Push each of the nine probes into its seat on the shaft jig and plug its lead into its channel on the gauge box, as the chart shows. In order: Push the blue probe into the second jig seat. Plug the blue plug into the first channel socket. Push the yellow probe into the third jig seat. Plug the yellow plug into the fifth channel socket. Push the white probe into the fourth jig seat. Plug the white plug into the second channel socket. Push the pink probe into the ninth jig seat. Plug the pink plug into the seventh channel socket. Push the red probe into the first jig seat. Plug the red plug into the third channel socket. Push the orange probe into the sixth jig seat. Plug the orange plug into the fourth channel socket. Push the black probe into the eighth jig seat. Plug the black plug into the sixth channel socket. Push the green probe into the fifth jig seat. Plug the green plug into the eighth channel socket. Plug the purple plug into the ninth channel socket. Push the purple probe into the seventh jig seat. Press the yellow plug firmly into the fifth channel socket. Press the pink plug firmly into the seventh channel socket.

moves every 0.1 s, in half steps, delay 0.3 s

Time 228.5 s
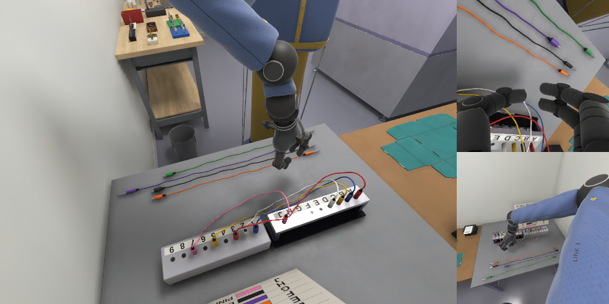C547 R551632366529594515564469570021t500478659i515521660m485521660e446488400

R539518545490440500500e556508480
R539518545492440499500e567500478
R541516542492442501500e578488478
R541520544494442501500e576498479
R541526544494444499500e554530482
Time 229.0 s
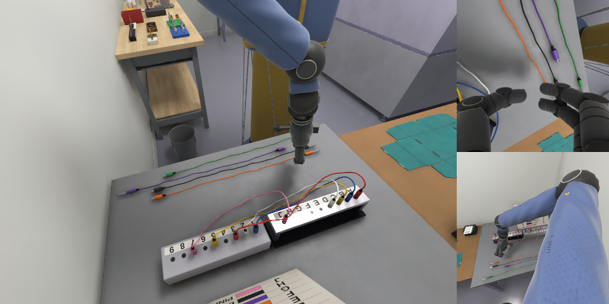C547 R560637378519596519518477596021t500478659i515521660m485521660e461487394

R539532543496456499500e542542484
R535542541498472500500
R527538532498486500500
R520532523
R510518513
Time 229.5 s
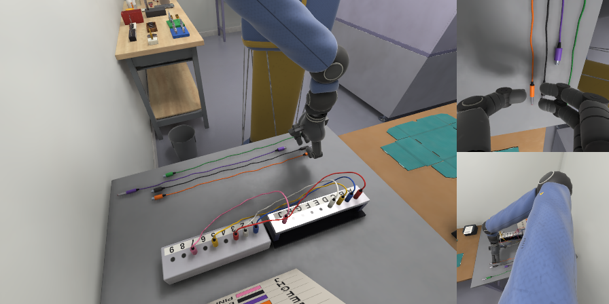C547 R570644389510597521473482595021t500478659i515521660m485521660e478490389

hold
hold
R506504501500502500500
R510514500
R512518500500502500500
